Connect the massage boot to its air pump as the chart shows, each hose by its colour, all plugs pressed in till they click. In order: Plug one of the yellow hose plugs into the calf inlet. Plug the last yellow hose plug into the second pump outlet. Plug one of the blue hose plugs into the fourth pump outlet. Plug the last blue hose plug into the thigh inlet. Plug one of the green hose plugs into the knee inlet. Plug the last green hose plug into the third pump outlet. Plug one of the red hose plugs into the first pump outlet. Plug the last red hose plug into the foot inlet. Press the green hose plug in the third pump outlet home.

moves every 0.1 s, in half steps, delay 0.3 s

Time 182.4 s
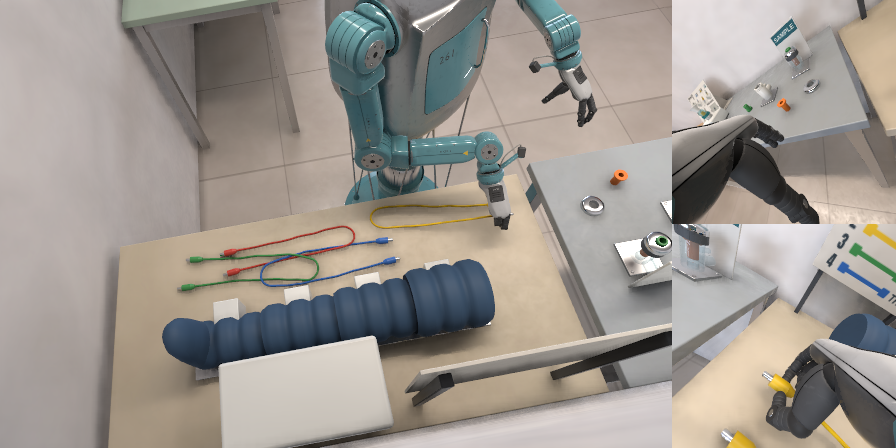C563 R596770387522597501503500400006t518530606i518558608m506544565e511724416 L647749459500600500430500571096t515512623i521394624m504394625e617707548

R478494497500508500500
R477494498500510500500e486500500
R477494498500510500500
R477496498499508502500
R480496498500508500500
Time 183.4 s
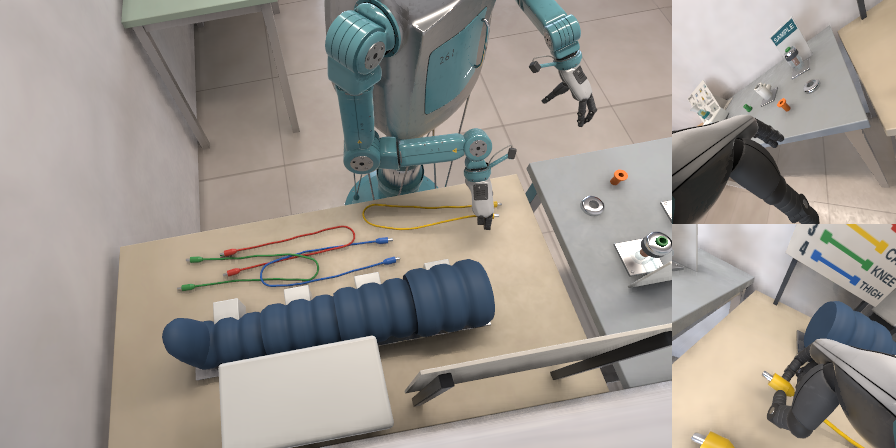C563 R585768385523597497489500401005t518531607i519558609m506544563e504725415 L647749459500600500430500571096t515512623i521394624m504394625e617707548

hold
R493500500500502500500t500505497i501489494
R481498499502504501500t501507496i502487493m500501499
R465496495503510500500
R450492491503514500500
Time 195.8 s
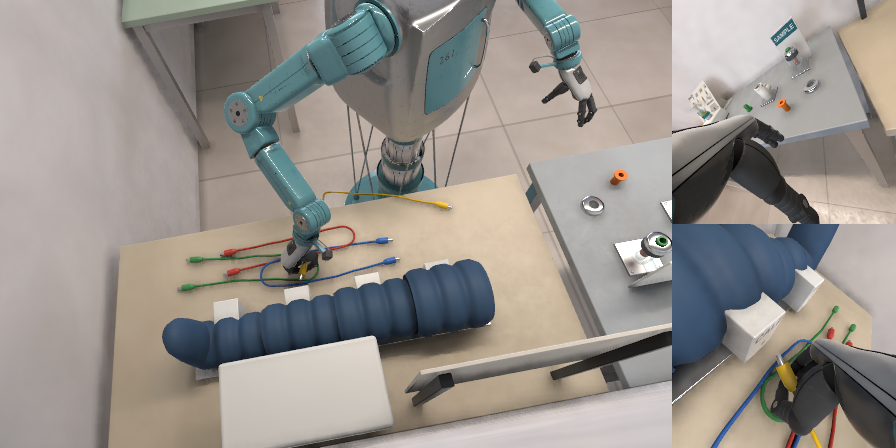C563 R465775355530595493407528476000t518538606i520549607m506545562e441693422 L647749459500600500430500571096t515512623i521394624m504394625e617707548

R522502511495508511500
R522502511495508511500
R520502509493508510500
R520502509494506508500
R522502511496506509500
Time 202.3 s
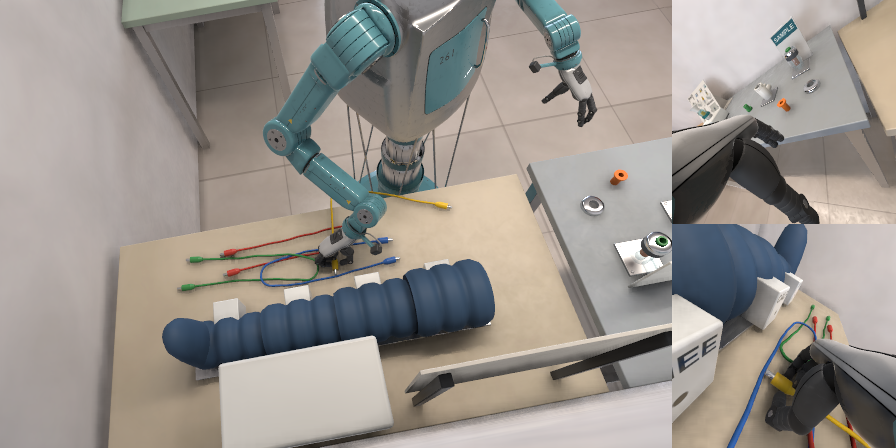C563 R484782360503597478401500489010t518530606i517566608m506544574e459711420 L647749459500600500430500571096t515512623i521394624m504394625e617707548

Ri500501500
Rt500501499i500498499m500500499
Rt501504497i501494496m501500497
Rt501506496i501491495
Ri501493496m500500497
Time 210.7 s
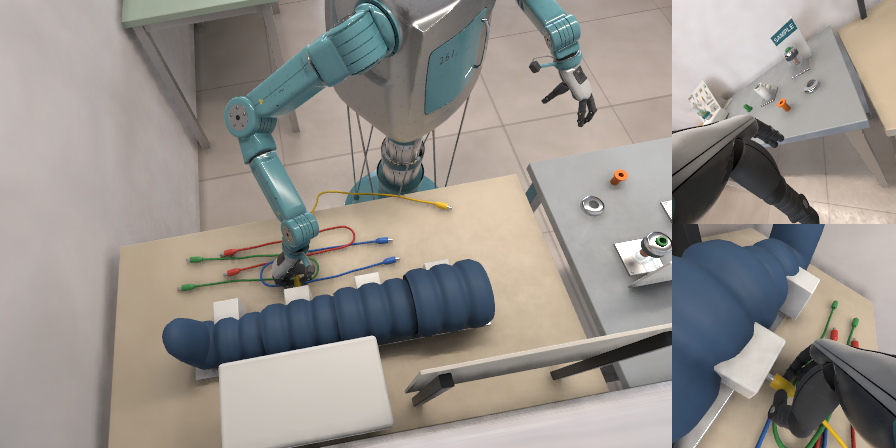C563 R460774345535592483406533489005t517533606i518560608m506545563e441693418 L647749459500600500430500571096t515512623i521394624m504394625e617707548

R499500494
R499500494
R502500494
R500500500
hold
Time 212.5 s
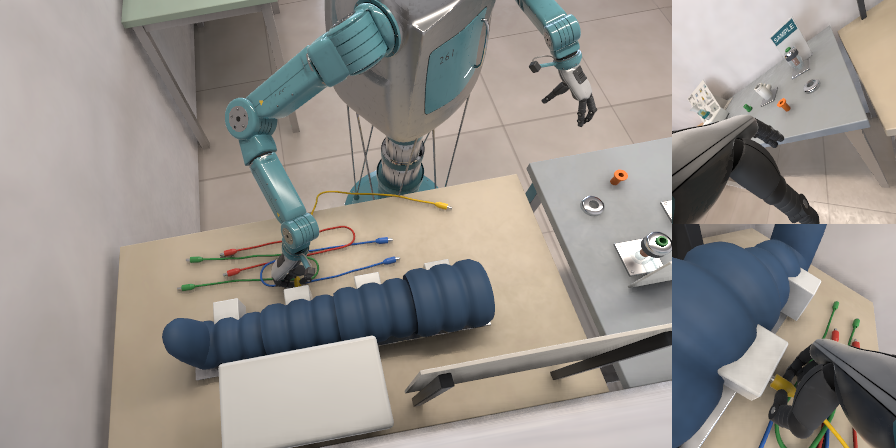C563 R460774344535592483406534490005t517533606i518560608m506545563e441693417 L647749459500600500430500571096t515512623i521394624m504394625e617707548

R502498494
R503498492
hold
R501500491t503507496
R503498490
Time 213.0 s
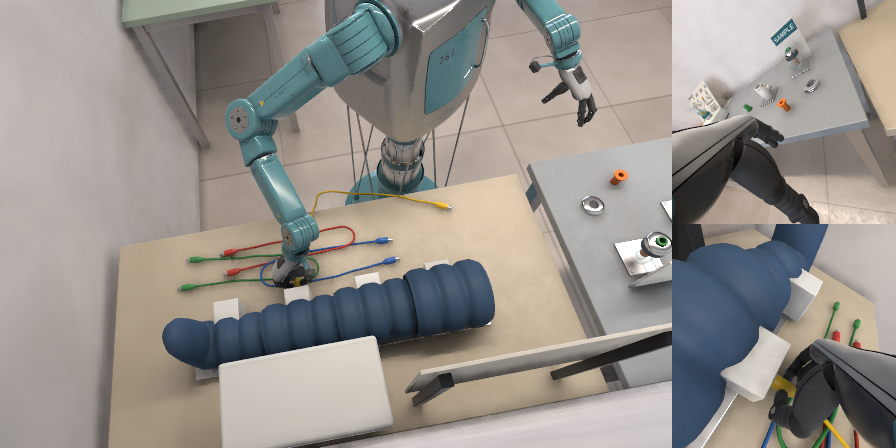C563 R460774343535592483406533490005t517533606i518560608m506545563e442693416 L647749459500600500430500571096t515512623i521394624m504394625e617707548

R503498490
R504498488
hold
R502498487
hold
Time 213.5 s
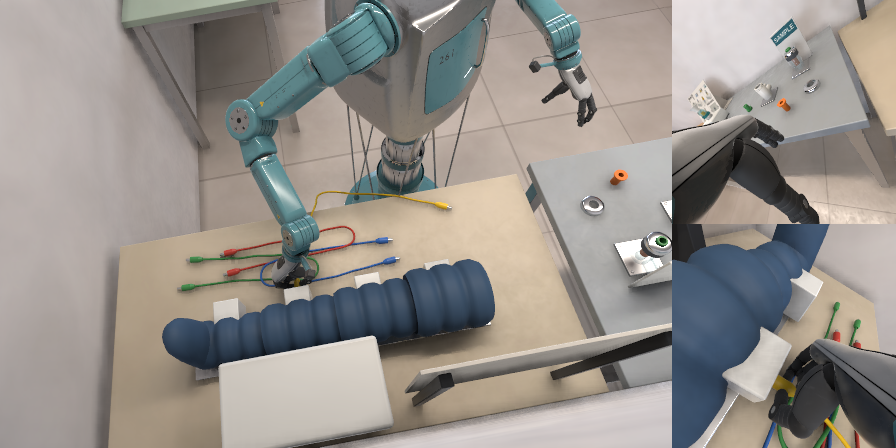C563 R460774343535592483406533490004t517533605i518560608m506545563e442693416 L647749459500600500430500571096t515512623i521394624m504394625e617707548

R502498487
hold
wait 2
Rt503508497i502490495
R504500488
R505500486
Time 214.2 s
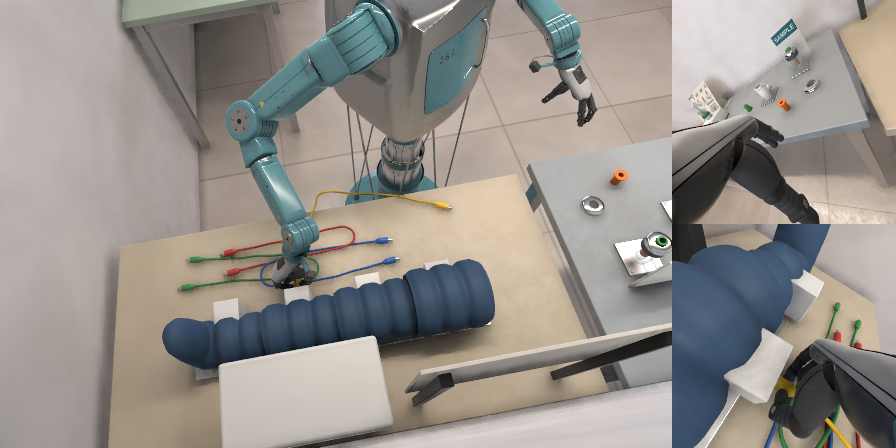C563 R460774342535592483406533490004t517533605i518560608m506545563e442694415 L647749459500600500430500571096t515512623i521394624m504394625e617707548

R503498485
R503498485
R503498490t502510496i502489495
R503498490500500500500
hold
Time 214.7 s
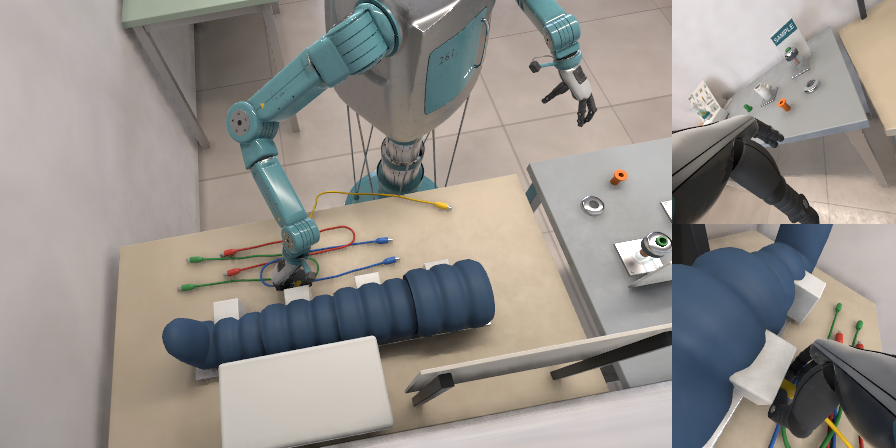C563 R460774341535592483406534490004t517533606i518559607m506545563e442694415 L647749459500600500430500571096t515512623i521394624m504394625e617707548

R502498487
hold
R504498488
hold
hold
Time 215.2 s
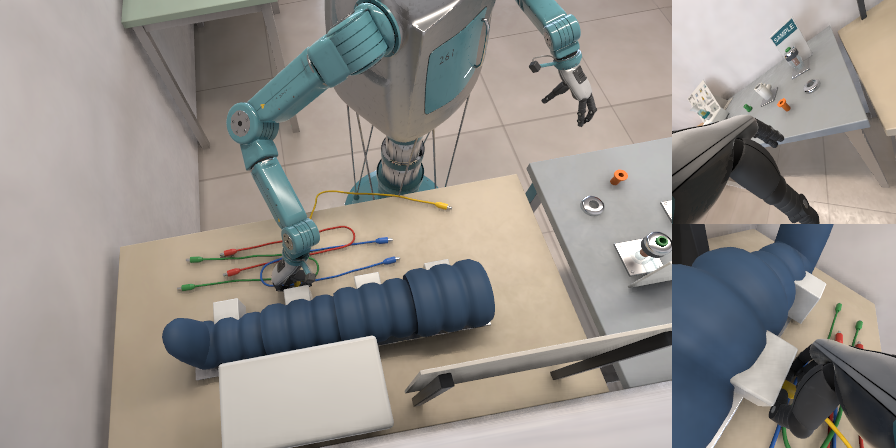C563 R460774341535592483406533490003t517534606i518559608m506545563e442694414 L647749459500600500430500571096t515512623i521394624m504394625e617707548

R503498492
R501500496t503507497i502492496
R501500498t501502499i501497499
Rt500499500i500501500
R501500498
R501500498t499497501i499501500
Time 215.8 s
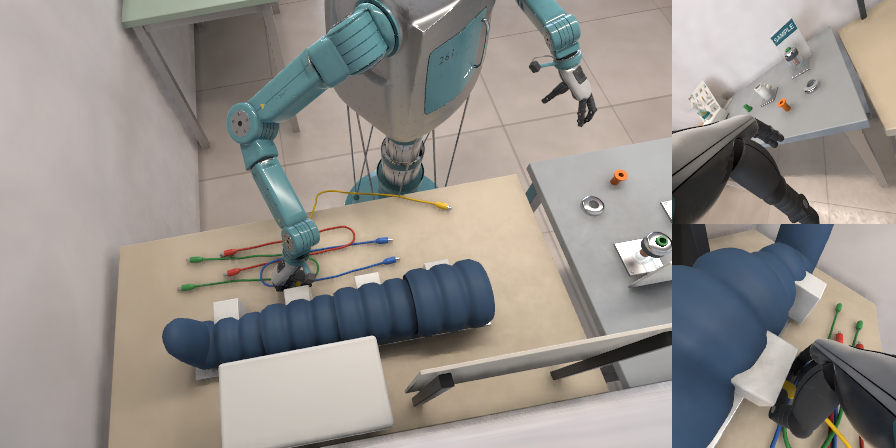C563 R460774341535592483406533490004t517534606i519559608m506545563e442694414 L647749459500600500430500571096t515512623i521394624m504394625e617707548

Rt500497501i500502500
Rt500495501i500505499m500500502
Rt500496500i499505499m500499506
Rt500498499i499503499m500498507
Rt501500499m500499507
Rm500500506
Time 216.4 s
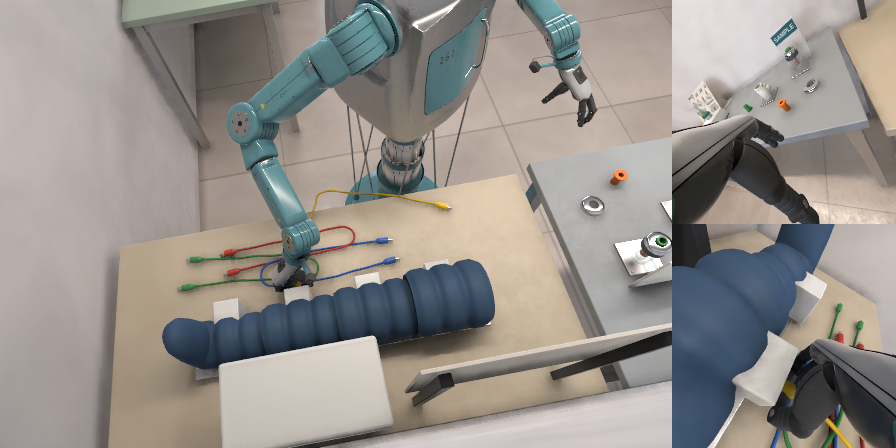C563 R461774341535592483406534490010t517530607i518563608m506545563e442694414 L647749459500600500430500571096t515512623i521394624m504394625e617707548

R499500502
R498500506
R499502512m500500502
R498504516
R498502516
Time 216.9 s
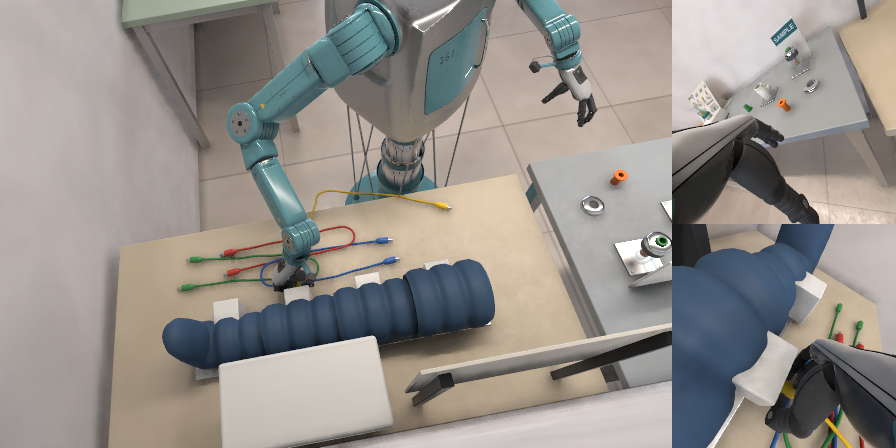C563 R460774341535592483406533490012t517528606i517566607m507543573e442694414 L647749459500600500430500571096t515512623i521394624m504394625e617707548

R498502516t500501501i500498501
R499500512t500502500i500498500m500500499
R498500506t500501500i500499500m499500500
hold
hold
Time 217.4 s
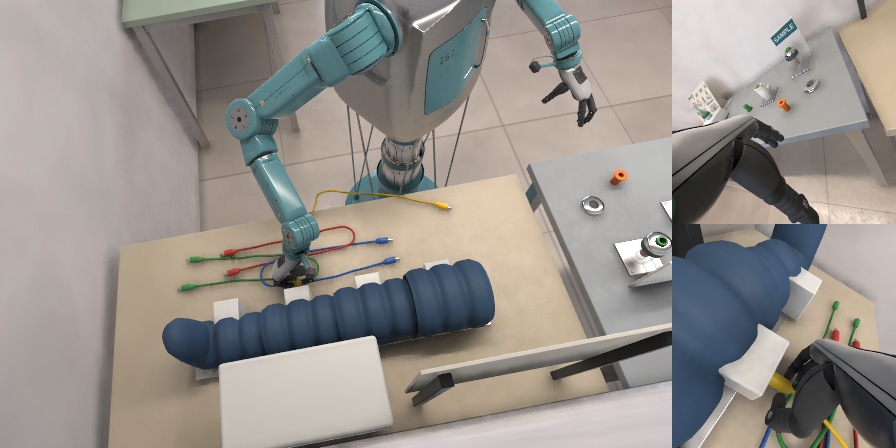C563 R460774344535592483406533490012t517528606i517566607m507543574e442694418 L647749459500600500430500571096t515512623i521394624m504394625e617707548

Rt500502500i500497500
Rt500504500i500495500
Rm501500500
Rt500503500i501495500
R502500501t500502500i500497500
Rt500499500i500499499
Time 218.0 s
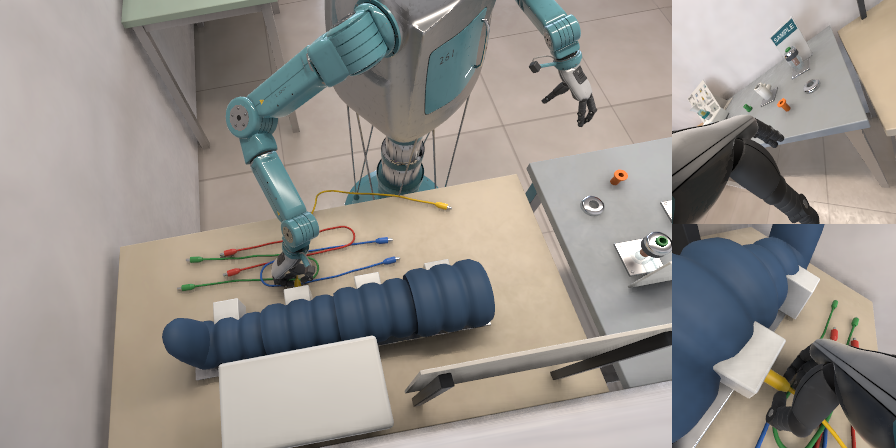C563 R460775345535592483406533490008t518531606i518563608m506543574e442694418 L647749459500600500430500571096t515512623i521394624m504394625e617707548

Rt501503498i501495497m500500499
Rt501508495i502490494m500500497
R500500500t501512494i502487493
Rm500500497
Rt501512494i502487494m500500497
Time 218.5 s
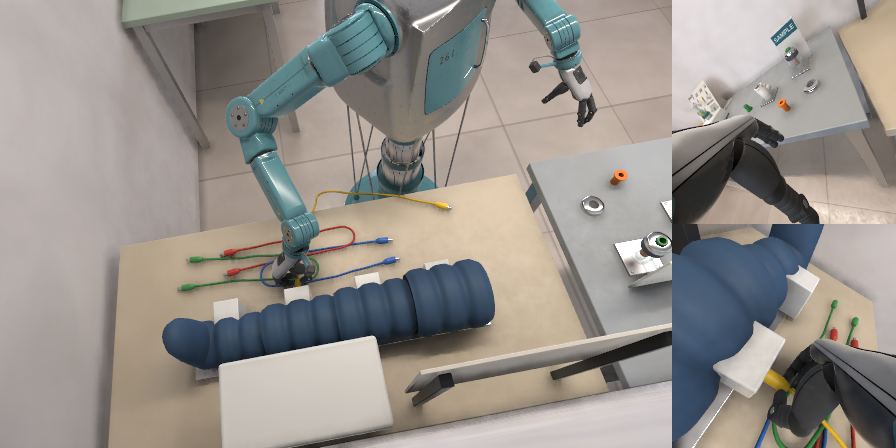C563 R460775345535592483406533490004t518533606i518560608m507543574e442694418 L647749459500600500430500571096t515512623i521394624m504394625e617707548

Rm500500497
Rm500500497
Rt501512494m500500497
hold
Rm500500497
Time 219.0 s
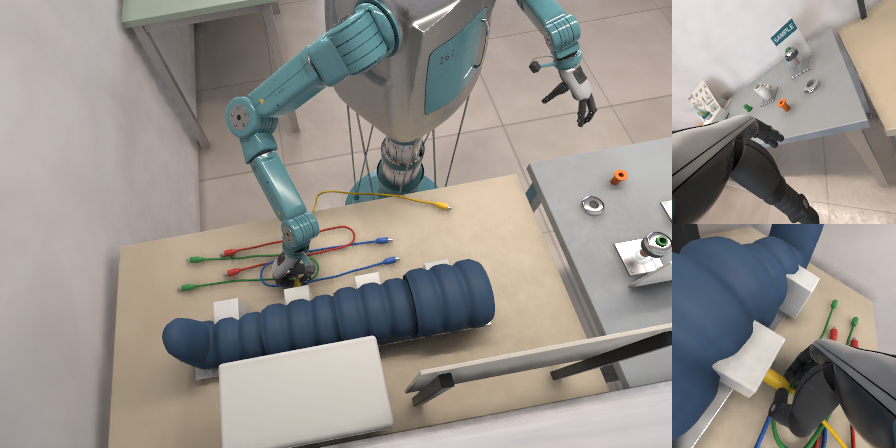C563 R460775345535592483406534490001t518535605i518558607m507543569e442694419 L647749459500600500430500571096t515512623i521394624m504394625e617707548

hold
hold
R501500498m500501498
R501500496
R502500494
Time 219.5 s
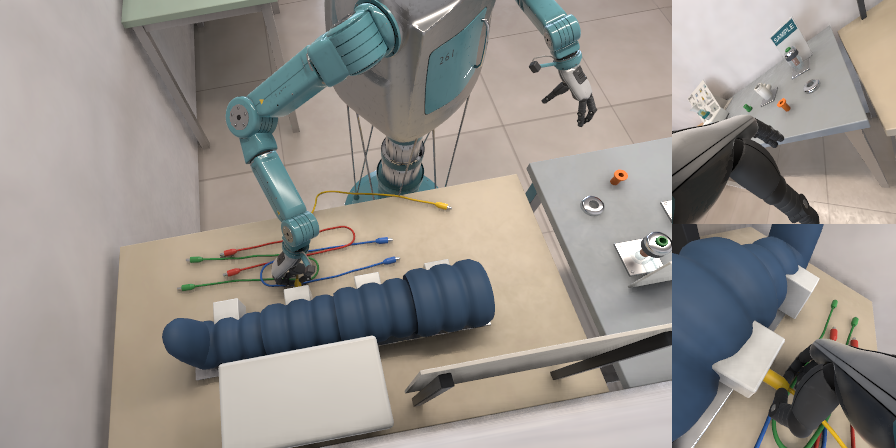C563 R460775345535592483406533490001t518535606i518558607m507543565e441694419 L647749459500600500430500571096t515512623i521394624m504394625e617707548

R500500493
R501500491
hold
R503498490
R504498488
hold
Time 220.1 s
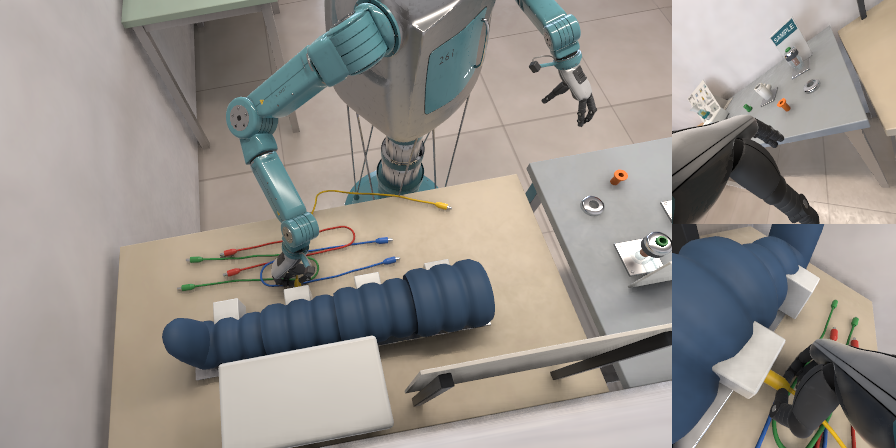C563 R460775345535592483406533490002t517535605i518558608m507544563e442694418 L647749459500600500430500571096t515512623i521394624m504394625e617707548

R504498488
R505498486
R503498485
hold
R503498485
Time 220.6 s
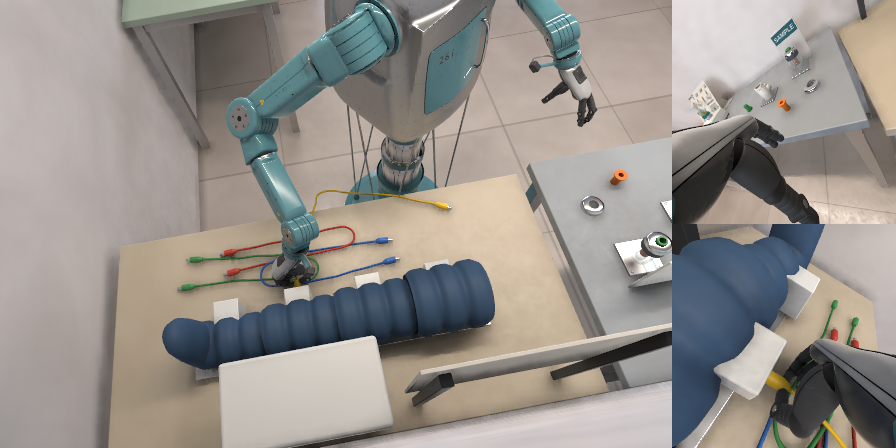C563 R460775345535592483406533490002t516535605i518558608m507544563e442694418 L647749459500600500430500571096t515512623i521394624m504394625e617707548

R504498483
R506498482
Rt504512494m500501500
R507498480
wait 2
R506498485
R504498491e497494493
R505498493
R504498498
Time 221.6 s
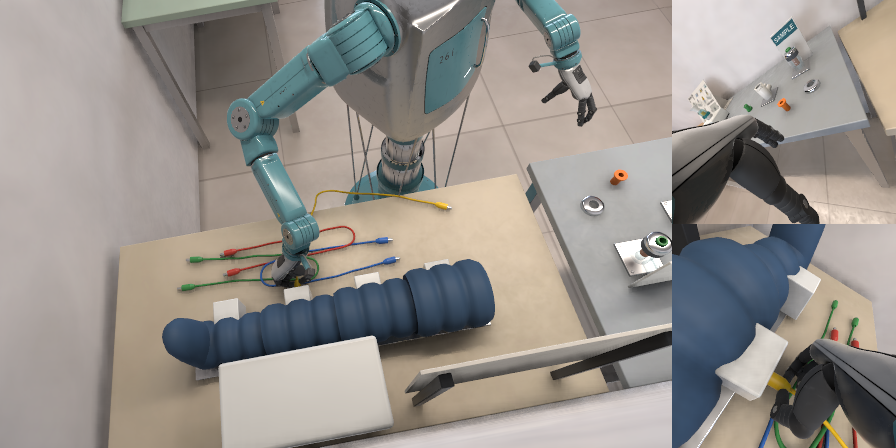C563 R460775344534592484406533491002t516535605i518559608m507545563e442694417 L647749459500600500430500571096t515512623i521394624m504394625e617707548

R503498500
R503498500
hold
R501500498
hold
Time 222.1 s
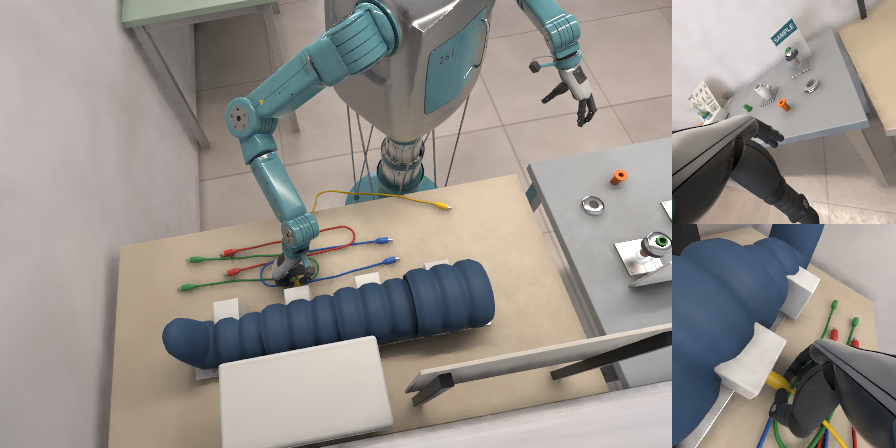C563 R460775345535592483406533490002t517535605i518558608m507545563e442693418 L647749459500600500430500571096t515512623i521394624m504394625e617707548

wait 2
Rt500506497i501493497
R501500496t500501500i500499500
Rt500499500i500501500
Rt501498500i500501499
Rt501497500i500501499
Rt501497500i500502499
Rt500492500i499509500m500499504
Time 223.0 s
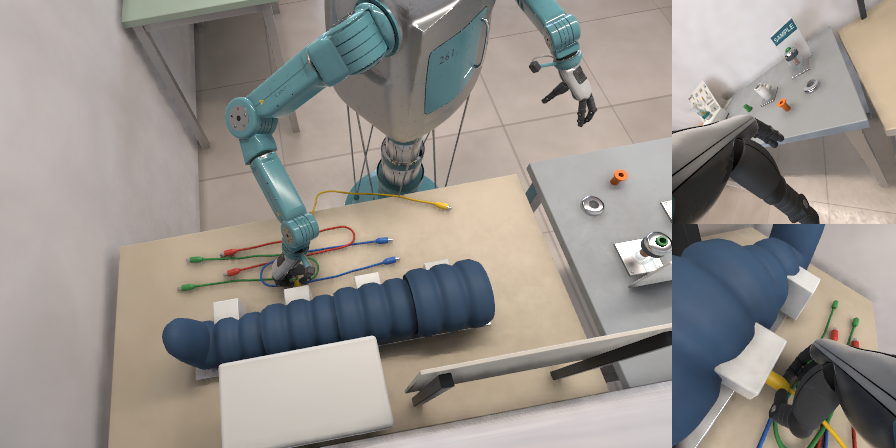C563 R460774345535592483406534490004t517534606i518560608m507545563e441693418 L647749459500600500430500571096t515512623i521394624m504394625e617707548

Rt499492501i499510500m500499506
Rt499496500i499507500
Ri500501500m499500506
Rt500501500m499500505
Rm500499505
